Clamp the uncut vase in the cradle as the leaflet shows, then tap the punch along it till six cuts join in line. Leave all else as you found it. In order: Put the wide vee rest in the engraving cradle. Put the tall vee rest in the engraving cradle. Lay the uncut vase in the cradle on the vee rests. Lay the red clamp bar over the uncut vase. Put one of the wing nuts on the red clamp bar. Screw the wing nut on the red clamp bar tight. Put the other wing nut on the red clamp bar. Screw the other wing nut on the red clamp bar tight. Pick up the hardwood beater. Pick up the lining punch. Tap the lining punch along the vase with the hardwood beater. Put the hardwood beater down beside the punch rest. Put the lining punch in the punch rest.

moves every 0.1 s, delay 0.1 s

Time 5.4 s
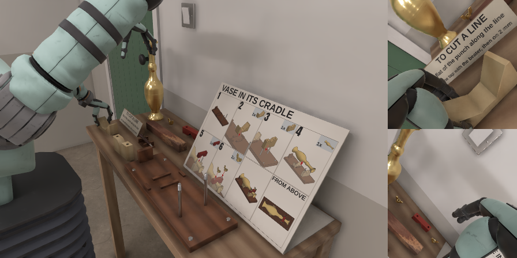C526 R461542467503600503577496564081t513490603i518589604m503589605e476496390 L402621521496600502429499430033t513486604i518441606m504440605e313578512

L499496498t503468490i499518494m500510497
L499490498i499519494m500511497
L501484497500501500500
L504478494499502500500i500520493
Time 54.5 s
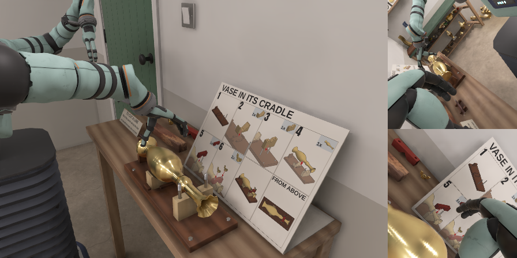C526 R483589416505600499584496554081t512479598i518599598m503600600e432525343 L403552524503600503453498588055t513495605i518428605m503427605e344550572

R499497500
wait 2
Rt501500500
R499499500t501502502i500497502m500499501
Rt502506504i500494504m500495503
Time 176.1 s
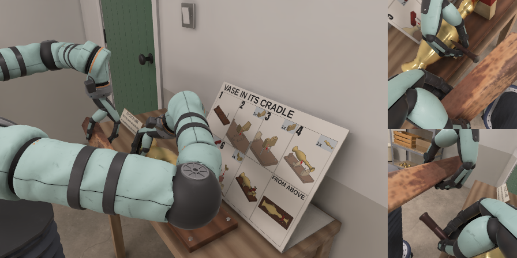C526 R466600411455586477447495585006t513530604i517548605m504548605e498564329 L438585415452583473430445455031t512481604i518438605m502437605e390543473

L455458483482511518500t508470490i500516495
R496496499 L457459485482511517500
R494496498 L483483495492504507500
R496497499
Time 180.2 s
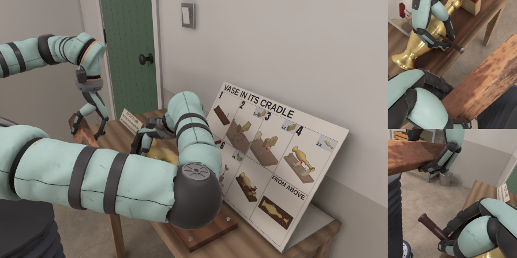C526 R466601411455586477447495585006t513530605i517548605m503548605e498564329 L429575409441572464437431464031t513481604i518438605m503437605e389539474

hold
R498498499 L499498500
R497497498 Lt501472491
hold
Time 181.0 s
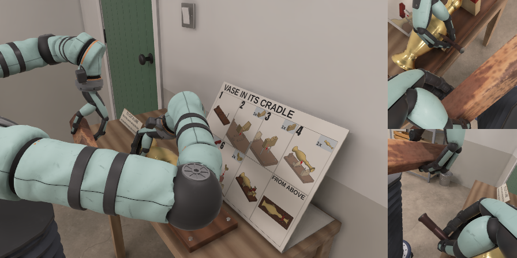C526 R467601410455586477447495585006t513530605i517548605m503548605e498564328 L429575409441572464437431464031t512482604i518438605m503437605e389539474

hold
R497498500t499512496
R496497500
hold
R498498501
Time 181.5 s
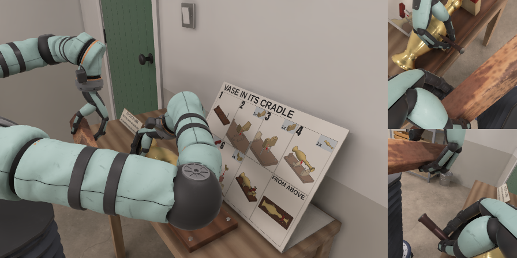C526 R466600411455586477447495585006t512530604i517548605m503548605e498564329 L429575409441572464437431464031t512482604i518438605m503437605e389539474

R499499501
R500500501 Lt504472490
hold
hold
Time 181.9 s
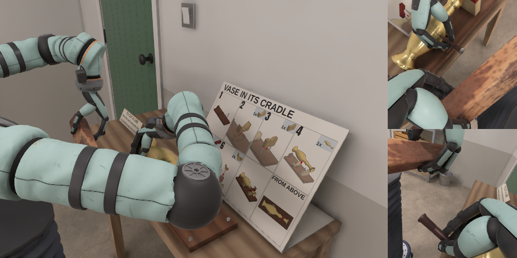C526 R466601411455586477447495585006t512530604i517548605m503548605e498565329 L429575409441573464437431464031t512482604i518438605m503437605e389539474

hold
R500498501
R500497500
R498496499
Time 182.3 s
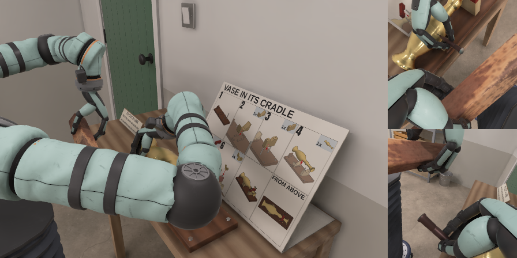C526 R466601411455586477447495585006t512530605i517548605m503548605e498565329 L429575409441572464437431464031t513482604i518438605m503437605e389539474

R497496498
R497497497
R498498497
hold
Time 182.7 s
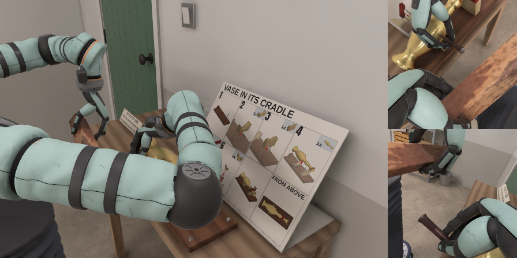C526 R466600410455586477447495585006t512530604i517548605m503548605e498564328 L429575409441572464437431464031t513482604i518438605m503437605e389539474

hold
hold
R499499501 L500497500
R500500501 L500496499
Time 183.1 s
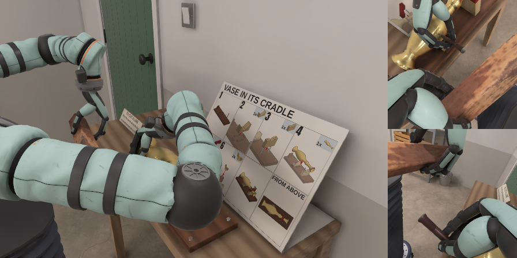C526 R466600410455586477447495585006t512530604i517548605m503548605e498564328 L429575409441572464437431464031t513482604i518438605m503437605e389539474

R500500501
R500500501
Rt501512496
hold
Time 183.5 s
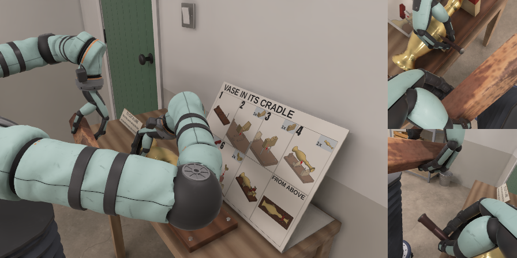C526 R466601410455586477447495585006t512530604i517548605m503548605e498564329 L429575409441573464437431464031t513482604i518438605m503437605e389539473

Lm502511496
hold
L504503503503499497500
L531530519517491485500
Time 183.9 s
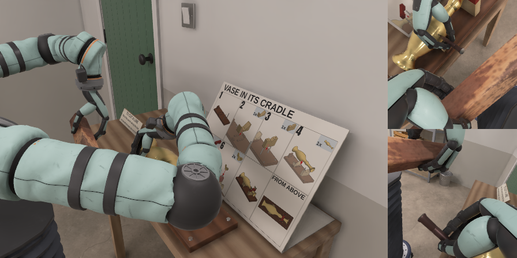C526 R466601411455586477447495585006t512530605i517548605m503548605e498564329 L430575409442573464437432463031t513482604i518438605m504437605e389539473

L549547530526486477500e512523491
L508507505504498495500
R499498500 L459461476479511517500
R496496499 L460461478481510516500t509470490i498517495m499511497
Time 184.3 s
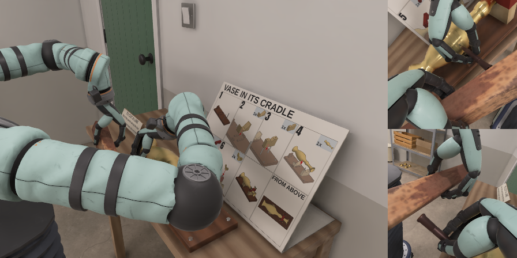C526 R467601410455586477447495585006t513530605i517548605m503548605e498565329 L436583413452583470433444452032t510483604i518440605m505438604e392543472

R494496498 L484482492492504507500
R496497498
R498497500
R497497500 Lt501470490i500519494m500509498
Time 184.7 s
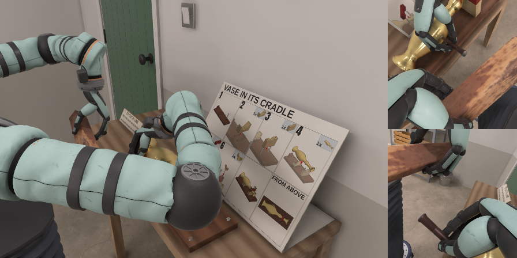C526 R465600410455586477447495585006t512530605i517548605m503548605e498564328 L430575409442573464437431464031t515482605i517439605m504439604e389539473

hold
R498498500
hold
L498499500500500499500
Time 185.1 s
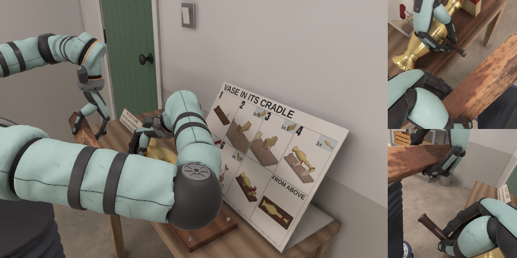C526 R465600410455586477447495585006t512530605i517548605m503548605e498564328 L430575409441573464437431464031t515482605i516438605m503438605e389539473

R500500501 L497500503499500497500t500472490
R501501503 L495501506498500495500
R501500503 L496501504498500496500
R500500501
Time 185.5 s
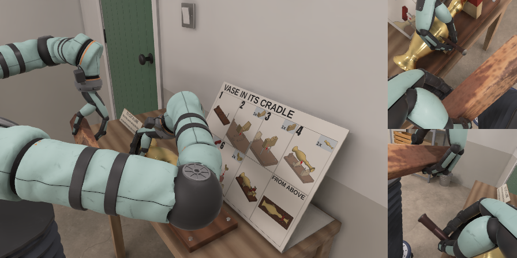C526 R466601411455586477447495585006t512530605i517548605m503548605e498564329 L429576411445575463434434465031t513482604i516438605m503438605e387541476

L498498500
hold
R499498500
L499498500
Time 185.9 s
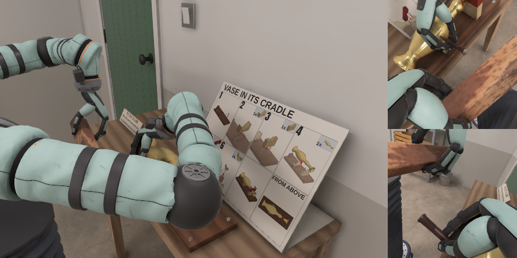C526 R466601411455586477447495585006t512530605i517548605m503548605e498565329 L428576411445575462433434466031t513482604i516438605m503438605e386541476

hold
hold
hold
R500499500 L504503502503499497500e502507499
L532527516516491485500e509516493
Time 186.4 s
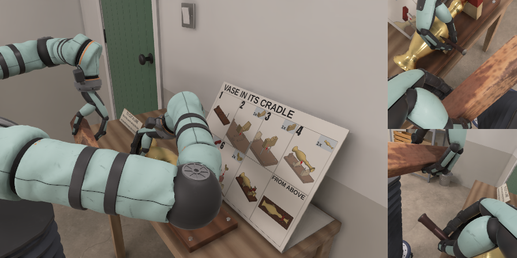C526 R466601411455586477447495585006t512530605i517548605m503548605e498565329 L428576411445575462433434466031t513482604i516438605m503438605e386541476

R499499501 L551542525524485477500e515520488
L509504503504497495500e503503498
R499498500 L458460478481511517500e489485509
R497496499 L459461480482511516500t508470490i500517495m500511496e490485507
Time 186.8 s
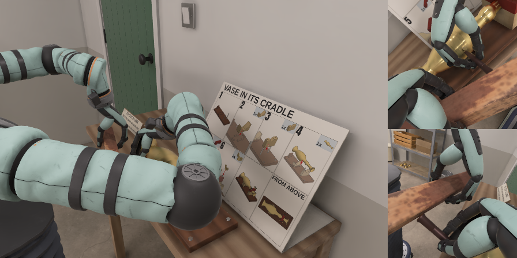C526 R466601411455586476447495585006t513529605i517548605m503548605e498565329 L439586415461587471429451450032t508483604i517440605m504437605e389546474

R495496498 L483483493492505506500
R495497498 L497495499
L500497500500500501500
R498498500
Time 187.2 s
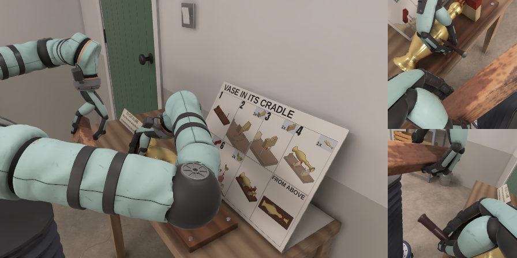C526 R465600411455586477447495585006t512529605i517548605m503548605e498564329 L429576410446575462432434466031t512483604i517440605m504438605e387542476

hold
hold
hold
R499499500
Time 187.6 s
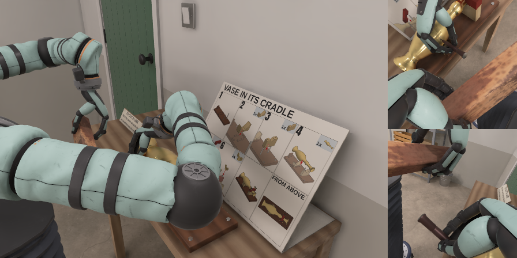C526 R465600411455586477447495585006t512529605i517548605m503548605e498564329 L429575410445575462433434466031t512483604i517439605m504438605e387542476

R500500501 L500498501
R501500501
R501500501
R501500501
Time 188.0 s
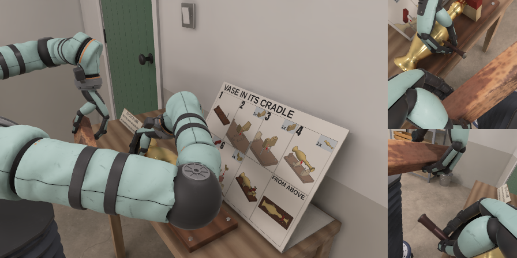C526 R465601411455586477447495585006t512529605i517548605m503548605e498565329 L429575411445575462433434466031t512483604i517439605m504438605e387542476

hold
R500499500
hold
hold
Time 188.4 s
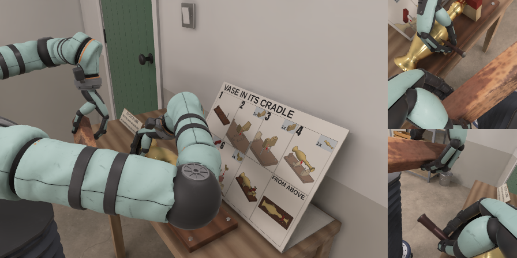C526 R466601411455586477447495585006t513529605i517548605m503548605e498565329 L429575410446575462433434466031t512483604i517439605m504438605e387542476

L531529520516490485500
L552549532527483475500e511523492
L505507507505497495500e500507501
R499498500 L453460478480512518500e486485511
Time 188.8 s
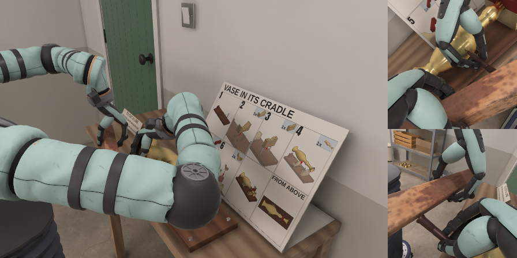C526 R466601411455586476447495585006t513529605i517548605m503548605e498565329 L440588417464589473429455446032t506483604i518441605m504437605e389546474

R496496500 L456462479481512517500
R495496499 L482483492
R496497499
R497497500
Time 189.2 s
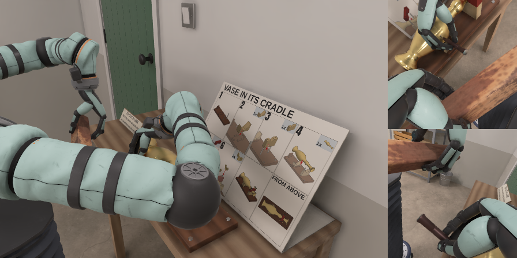C526 R465601411455586477447496585006t513529605i517548605m503548605e498565329 L427576411446575463433434466032t512482604i517439605m504438605e386542477

hold
hold
Rt499513495
hold
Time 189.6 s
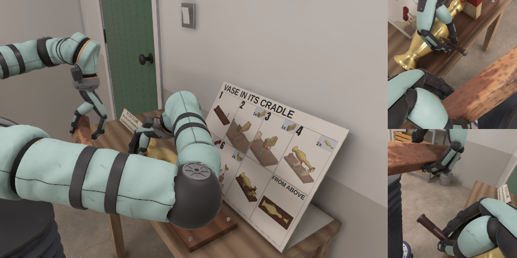C526 R465600411455586477447495585006t513529605i517548605m503548605e498565329 L427576411445575463433434466032t512482604i517439605m504438605e386542477

hold
R499499500 L498501499498497496500
R500500500 L496504499497495493500
R500501501 L496502500498497494500
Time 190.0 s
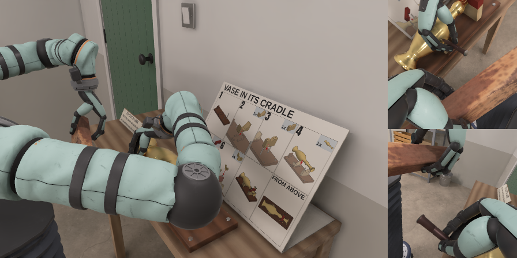C526 R465601411455586477447495585006t512530604i517548605m503549605e498565329 L427577411449576460431436465031t512482604i517439605m504438605e385543478

R500500502
R501500501
R501500500 L499498499
R500499500
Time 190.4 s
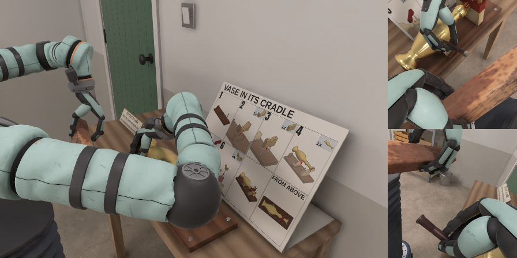C526 R465601412455586477447495585006t512530604i517548605m503549605e498565330 L426577411453578458430438465031t512482604i517439605m504438605e383545479

hold
hold
hold
hold
R500498502
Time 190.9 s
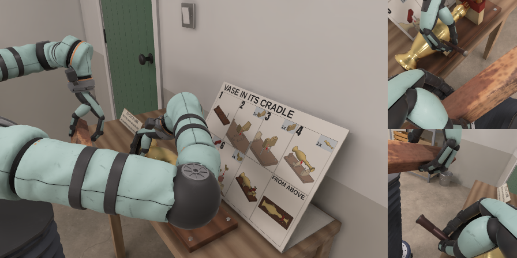C526 R465601412455586477447495585006t512530604i517548605m503549605e498565330 L426577411453577458430438465031t512482604i517439605m504438605e383545479

R500497503
R499496503
hold
R498497500
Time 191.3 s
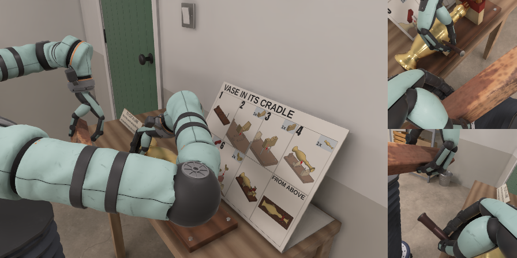C526 R465601413455586477447495585006t513530604i517548605m503549605e498565331 L426577411453577458430438465031t512482604i517439605m504438605e383545479

R496496498
R497497497
R498498496
R499499497
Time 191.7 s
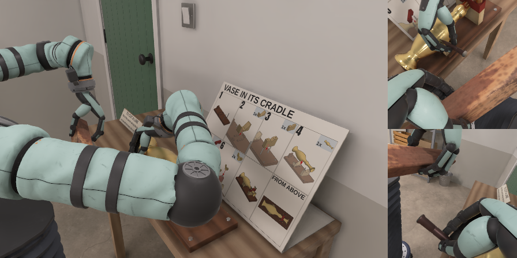C526 R465600412455586477447495585006t512530604i517548605m503549605e498565330 L426577411453577458430438465031t512482604i517439605m504438605e383545479

hold
hold
hold
R498498502496504501500 Lt505471490m499510498
R497498502493508502500
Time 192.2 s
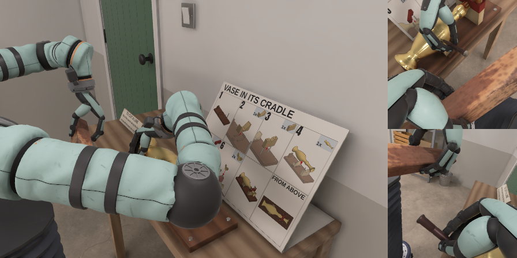C526 R465600411455586477447495585006t512530604i517548605m503549605e498565329 L426577411453577458430438465031t512482604i517439605m504438605e383545479

R497498501496506501500
hold
R499499500
Lt501471490i501519494
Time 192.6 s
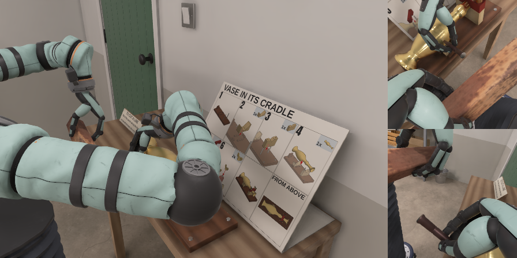C526 R465600412452584475454500589006t512530604i517548605m503549605e498564330 L426577411453577458430438465031t515482605i517439605m502438605e383545479

hold
hold
R500499500 L501495505499503503500
R501499500 L503493509498506505500
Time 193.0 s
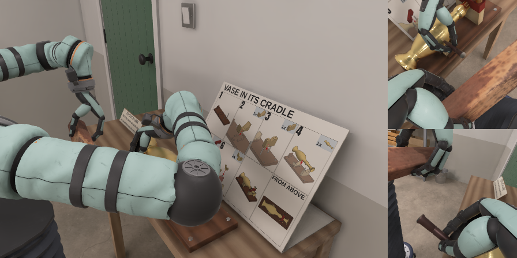C526 R465601412452584475454500589006t512530604i517548605m503549605e498564330 L426577411453577458430438465031t514482605i519439605m503438605e383545479

R501499501 L502494507498504504500
R501499501
R500499501
hold
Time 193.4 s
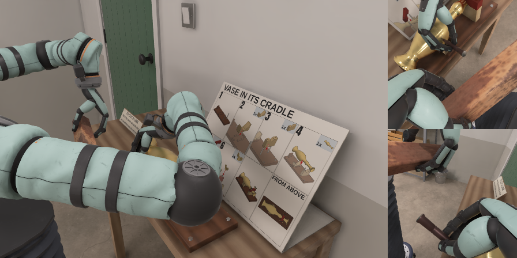C526 R466601412452584475454500589006t512530604i517548605m503549605e498564330 L428576414446574459432433470031t514482605i519439605m503438605e383544479

Lt501471490m501509497
hold
hold
hold
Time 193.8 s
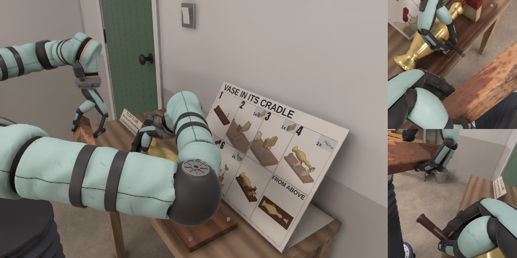C526 R466601412452584475454500589006t512530604i517548605m503549605e498564330 L428576414446574459432433470031t513482604i519439605m503438605e383544479

hold
L505503503503499497500
L532529520516489486500e506516496
L550545531524483478500
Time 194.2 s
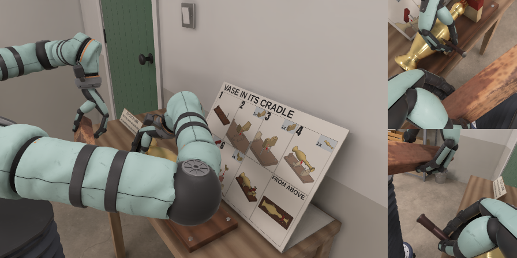C526 R466601412452584475454500589006t512530604i517548605m503549605e498564330 L429576414448575460431435468031t512482604i519439605m504437605e383545479

L508505506504497495500m500511496
L458460476481513516500t508470490i498516495e491483507
R497497498t499512496m501494497 L459461477482513516500
R495496498 L484483492
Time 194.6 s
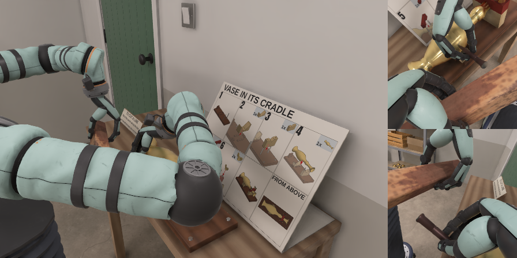C526 R466601412452584475454500589006t513530604i517548605m503549605e498564330 L432580416453579462429440463032t510483604i519440605m504437605e384546479

R496497499 L497495499498501502500
R497498500
hold
hold
